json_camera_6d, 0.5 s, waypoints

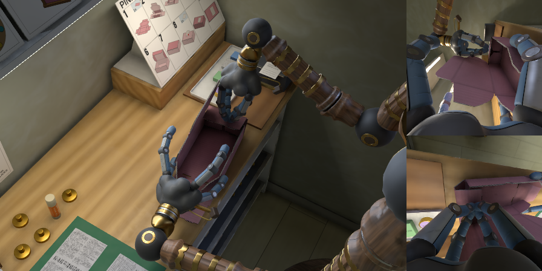R 82 -62 1480, -23 76 61, -89 9 -45, 0, tips 0 -8 179, 10 1 179, 1 10 181, -9 1 180. L -14 56 1334, 40 -75 53, 65 64 41, 195, tips 0 110 177, 106 0 176, 0 -107 175, -110 1 176. Base. Camera 1983, 4 -64 -77
{"right": {"position": [0.082, -0.062, 1.480], "rotation": [0.395, 0.641, -0.658, -0.890, 0.091, -0.446], "gripper": 0.000, "thumb": [0.000, -0.008, 0.179], "index": [0.010, 0.001, 0.179], "middle": [0.001, 0.010, 0.181], "ring": [-0.009, 0.001, 0.180]}, "left": {"position": [-0.014, 0.056, 1.334], "rotation": [0.646, -0.180, -0.741, 0.650, 0.639, 0.412], "gripper": 0.195, "thumb": [0.000, 0.110, 0.177], "index": [0.106, 0.000, 0.176], "middle": [0.000, -0.107, 0.175], "ring": [-0.110, 0.001, 0.176]}, "base": [0.000, 0.000, 0.000]}

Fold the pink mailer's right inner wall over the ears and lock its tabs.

{"right": {"position": [0.092, -0.090, 1.479], "rotation": [0.431, 0.530, -0.730, -0.854, -0.022, -0.520], "gripper": 0.000, "thumb": [0.000, 0.017, 0.162], "index": [-0.024, 0.000, 0.153], "middle": [0.000, -0.027, 0.153], "ring": [0.028, 0.000, 0.152]}, "left": {"position": [-0.014, 0.056, 1.334], "rotation": [0.647, -0.180, -0.741, 0.650, 0.639, 0.412], "gripper": 0.195, "thumb": [0.000, 0.108, 0.177], "index": [0.106, 0.000, 0.176], "middle": [0.000, -0.107, 0.175], "ring": [-0.111, 0.001, 0.174]}, "base": [0.000, 0.000, 0.000]}
